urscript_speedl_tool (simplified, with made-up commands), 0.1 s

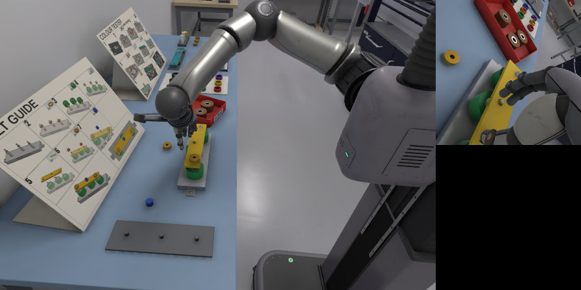R -81 476 589, 0 100 0, 21 0 98, 43, tips 12 11 105, 20 66 106, 5 67 105, -8 34 54. Base. Camera 1396, 2 64 77, 100 -3 0

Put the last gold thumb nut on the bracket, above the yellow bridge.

speedl(in_tool([0.074, 0.145, 0.053, 0.01, -0.01, -1.90]), a=5)
rq_move(124)
set_thumb([0.000, 0.000, 0.000])
set_index([0.000, 0.000, 0.000])
set_middle([0.000, 0.000, 0.000])
set_ring([0.000, 0.000, 0.000])
set_base([0.000, 0.000, 0.00])
